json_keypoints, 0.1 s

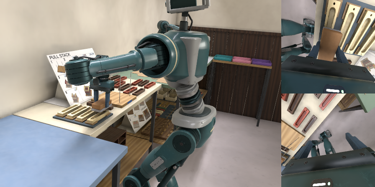R 291 -331 232, 1 -2 -100, -42 -91 1, 110. L 322 220 68, 0 0 -100, 99 14 0, 49. Base. Camera -401 1114 493, 47 -83 -30, -86 -51 6
{"right": {"points": [290.3, -329.6, 351.7, 318.7, -272.5, 231.0, 263.6, -390.3, 232.4]}, "left": {"points": [322.0, 220.7, 187.6, 355.8, 225.2, 67.5, 287.7, 215.7, 67.7]}, "base": [0.0, 0.0, 0.000]}

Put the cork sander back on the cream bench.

{"right": {"points": [290.6, -329.4, 351.5, 319.0, -272.4, 230.8, 263.9, -390.1, 232.2]}, "left": {"points": [351.1, 238.0, 193.7, 378.7, 242.0, 73.6, 322.9, 233.5, 73.8]}, "base": [0.0, 0.2, 0.000]}
